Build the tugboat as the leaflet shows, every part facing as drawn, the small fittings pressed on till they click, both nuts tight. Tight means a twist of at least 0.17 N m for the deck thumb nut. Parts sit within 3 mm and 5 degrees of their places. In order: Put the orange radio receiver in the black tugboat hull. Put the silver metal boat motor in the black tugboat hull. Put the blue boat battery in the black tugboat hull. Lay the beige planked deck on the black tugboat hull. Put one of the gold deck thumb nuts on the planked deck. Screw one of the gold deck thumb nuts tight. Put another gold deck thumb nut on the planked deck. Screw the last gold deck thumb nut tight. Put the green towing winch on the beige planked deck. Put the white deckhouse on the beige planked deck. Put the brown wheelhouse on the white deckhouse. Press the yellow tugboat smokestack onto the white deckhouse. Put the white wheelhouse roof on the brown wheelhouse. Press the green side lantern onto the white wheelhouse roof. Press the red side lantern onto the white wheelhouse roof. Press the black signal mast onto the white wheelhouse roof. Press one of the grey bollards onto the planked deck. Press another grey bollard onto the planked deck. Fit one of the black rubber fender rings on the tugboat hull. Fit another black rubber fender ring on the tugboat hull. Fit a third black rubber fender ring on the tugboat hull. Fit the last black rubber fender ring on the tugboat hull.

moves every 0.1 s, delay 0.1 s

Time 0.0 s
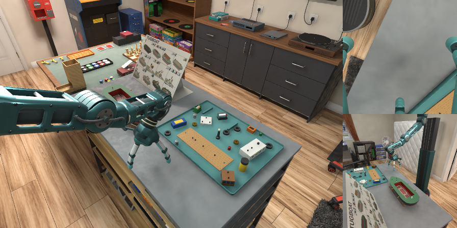C539 R477666393500600500577500564148t500416653i573542653m427542653e451584358

hold
R505502501501504498500t500506500i495497500m505497500
R513506503504509494500t500512500i490494500m510494500
R525510501506519489500t500511500i490494500m510494500
R535514496508530485500t500509500i491495500m509495500
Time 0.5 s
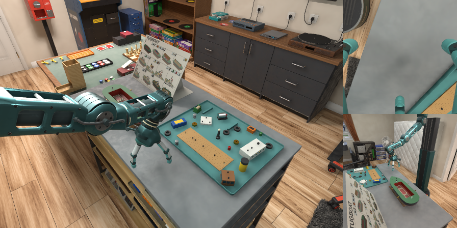C539 R481668394506600503582493557134t500424653i565538653m435538653e451585357

R538513489508539486500t500506500i491495500m509495500
R534511482508542488500t500505500i491495500m509495500
R527507476507543491500t500505500i491495500m509495500
R518505471507544495500t500507500i491495500m509495500
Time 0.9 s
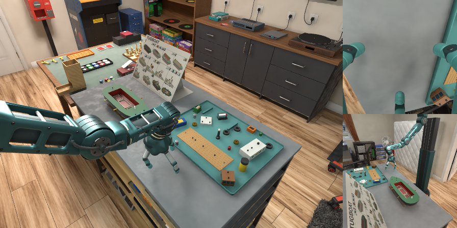C539 R496672389527596503596473504113t500433653i555532653m445532653e450594346

R510502468507544499500t500508500i490495500m509495500
R503501465507544502500t500508500i490494500m510494500
R495499465507543505500t500508500i491495500m509495500
R488497465507543508500t500508500i496498500m504498500
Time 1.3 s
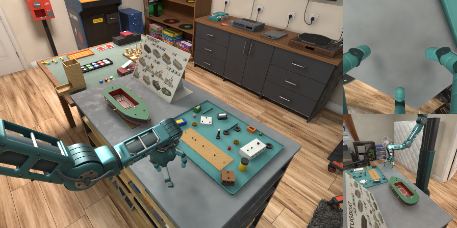C539 R499673373525597494574477437087t500443653i543525653m457525653e442608329

R481493467507543510500t500508500i497498500m504498500
R475490470508542513500t500508500
R475489477508535512500t500503500i493496499m507496499
R480491485507525510500t500513498i480488495m520489495
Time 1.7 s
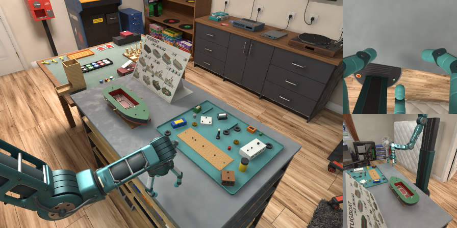C539 R490670362507600496534494406077t500452653i540523653m460523653e434614320

R488494492504514506500t500503499i498499499m502499499
Rt500501500i505503501m495503501
hold
hold
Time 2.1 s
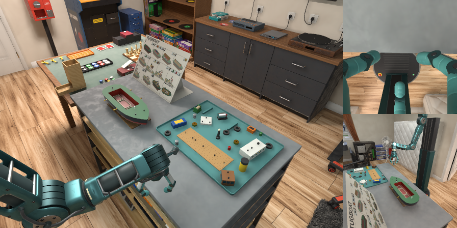C539 R485668359500600500517500401067t500456652i535520652m465520652e428617315

hold
B500500505
B500500518
B500500536
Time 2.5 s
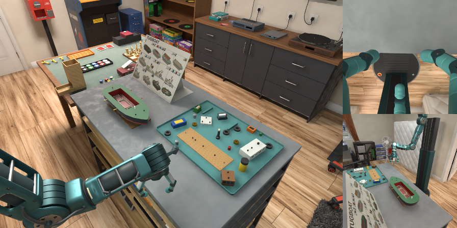C539 R485668360500600500518500402073t500455653i539522653m461522653e429617315

R499500501 B500500553
R499500502 B500500564
B500500569
B500500568
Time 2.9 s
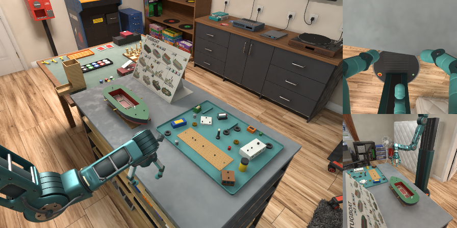C539 R471668376500600500536500407073t500455653i539522653m461522653e424617322

B500500562
B500500550
B500500534
B501500515
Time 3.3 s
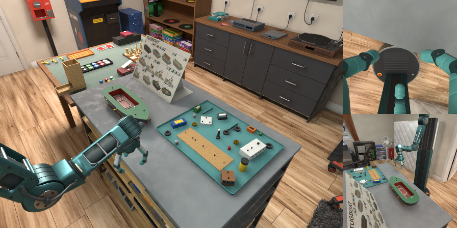C539 R458668387500600500549500413073t500455653i539522653m461522653e419617326

R501500499 B507500503
B520500498
B535500499
B548500499
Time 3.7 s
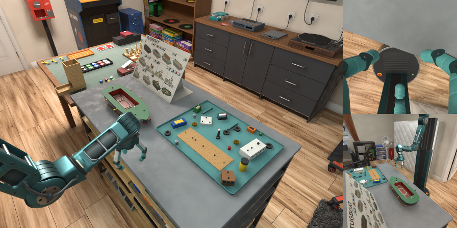C539 R459667391500600501550500413073t500455653i539522653m461522653e420617330

B557500499
B561500499
B559500499
B553500499
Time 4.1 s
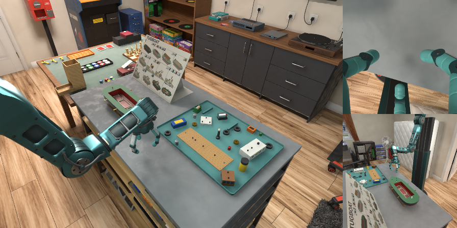C539 R472668413500600500550500413073t500455653i539522653m461522653e431617349

B543500499
B529500500
B514500500
B503500492
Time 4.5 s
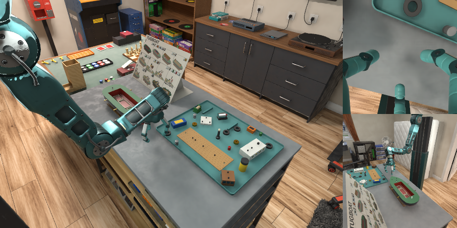C539 R480668427500600500550500413073t500455653i539522653m461522653e441617365

B499500477
B499500459
R502500499 B500500444
B500500434
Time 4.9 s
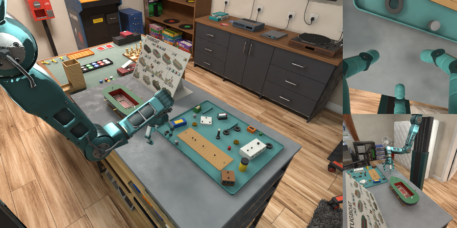C539 R489667418500600500540500409073t500455653i539522653m461522653e445617362

B500500430
R500500499 B500500433
B500500440
B500500452
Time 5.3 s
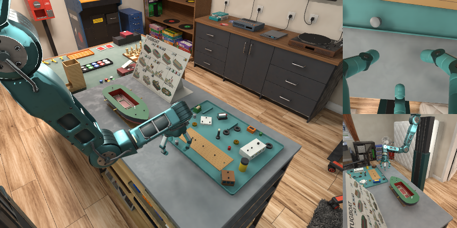C539 R504668404500600500524500403073t500455653i539522653m461522653e449617357

R499500501 B500500469
B500500487
R499501503
hold
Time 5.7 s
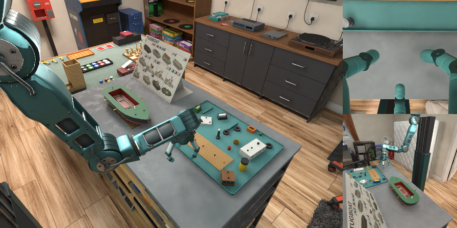C539 R509668396500600500516500401073t500455653i539522653m461522653e452617353

hold
R500499499
hold
hold
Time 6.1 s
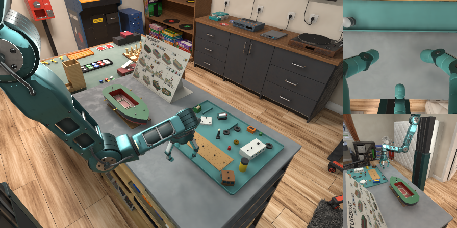C539 R509668397500600500517500401073t500455653i539522653m461522653e451617353

hold
R502497502
R506495504
R516496510
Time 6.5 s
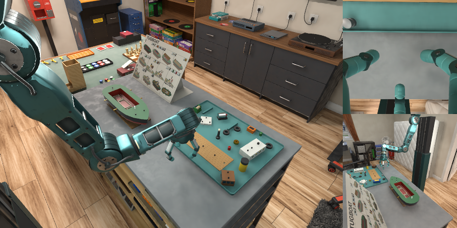C539 R509667397500600500517500401073t500455653i539522653m461522653e452617353

R523499515
R520502513
R511505508
R504504503
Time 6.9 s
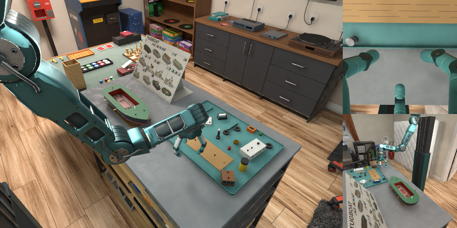C539 R517667402499600500516500401073t500455653i539522653m461522653e459613357

hold
hold
hold
R499508501500501500500
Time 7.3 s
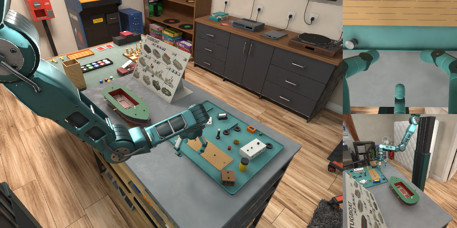C539 R517668402500600500517500401073t500455653i539522653m461522653e461613358

R499516503
R498523502
R499526502
R499524501
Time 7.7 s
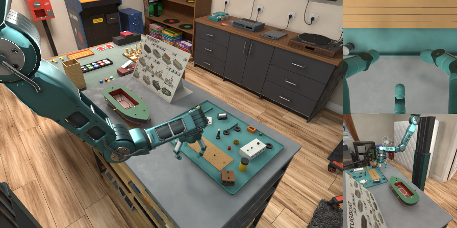C539 R517675403500600500516500401073t500455653i539522653m461522653e460613358

R499519500
R496510497
R493504494
R490500491
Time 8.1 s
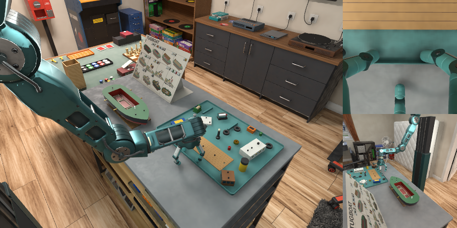C539 R516682403500600500516500401073t500455653i539522653m461522653e460613358

R486500488
R480500484
R477500481
R476500480
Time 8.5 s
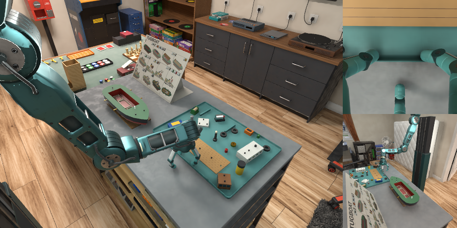C539 R510681398500600500516500401074t500454653i539523653m461522653e454616355

R477500480
R477500481
R477500481i500500499
R477500481
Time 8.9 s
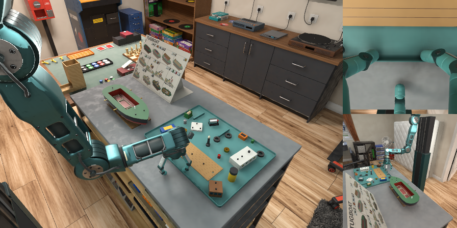C539 R501681390500600500516500401074t500454653i539523653m461522653e443619349

R477500481t500501499
R477500481
R477500481
R477500481
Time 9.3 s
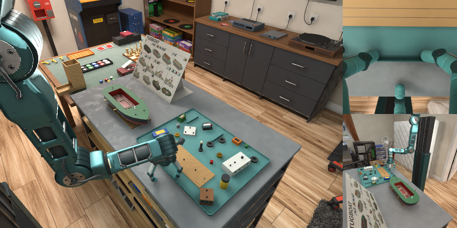C539 R491682382500600500516500401074t500454652i540523652m461522653e432621345

R477500481
R481500484
R484500487
R488500490
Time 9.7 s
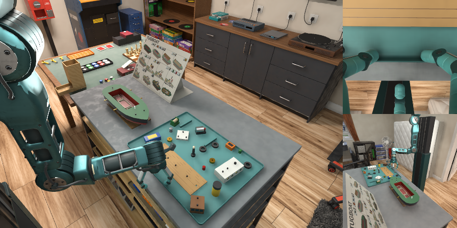C539 R483682375500600500516500401074t500454652i540523652m461522653e422621342

R490500492t500502501i499500501
R494499495
hold
hold
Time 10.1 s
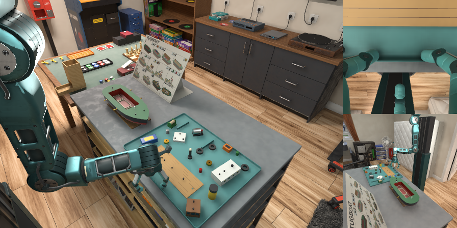C539 R479681373500600500516500401074t500454653i540523653m461522653e418620341

hold
R500501500
R501499501
R501492501
R501484500500499498500t500504499i497498499m503498499
R502475501501494492500t500509500i492496500m508496500
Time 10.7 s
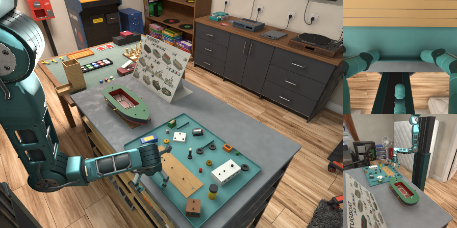C539 R479680373500600500516500401073t500455653i539523653m461522653e418620341

R506469503501487484500t500513500i489494500m511494500
R521471511500478474500t500512500i490494500m510494500
R536478518499470466500t500513500i489494500m511494500
R542481522495466463500t500506500i491495500m509495500
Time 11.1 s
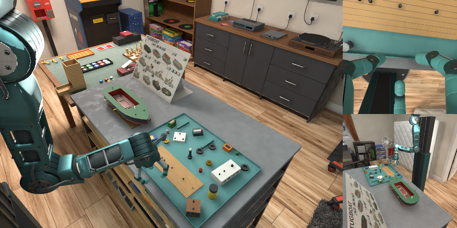C539 R484669375522598502533495406050t500468653i530517653m471517653e414620339

R539481521492464463500t500506500i495497500m504497500
R531481519489463465500t500502499i498499499
R524481515486462468500t500513495i486492493m514492493
R516481511484461470500t500501500i498499500m502499500
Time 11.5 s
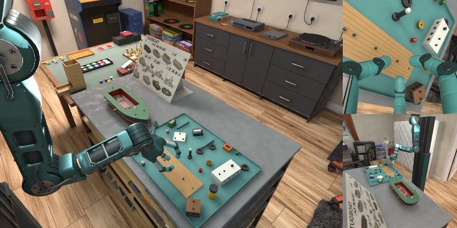C539 R502659384567572518566455440033t500476652i522513652m478513652e415620338

R513480508484459473500t500506498i492495497m508495497
R515481508483458476500t500494502i505503503m494503503
R522480511483457477500
R528480514483456478500t500495502
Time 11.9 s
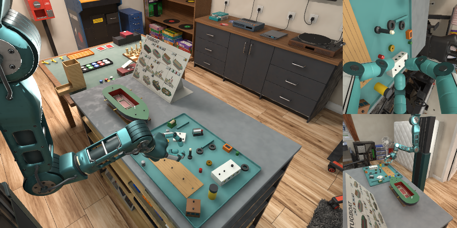C539 R509651389572553546561421495022t500480651i517510651m483510651e420620340

R532479515484455480500
R533479516485455480500
R533478516486455480500
R533478517487455479500
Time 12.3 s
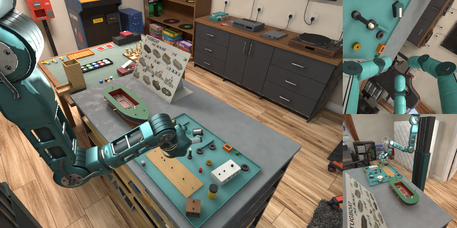C539 R520643395551548571529412538030t500476653i520511652m480512652e435620345

R533478517487455478500
R532479517486456476500
R531478517485457475500
R530478518482458474500
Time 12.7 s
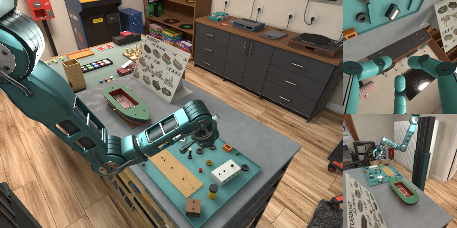C539 R533634402515553583470422555030t500476653i520512652m480512652e459614350

R530477518480460473500
R530478519478462474500
R529478519475463475500
R529478519472464477500
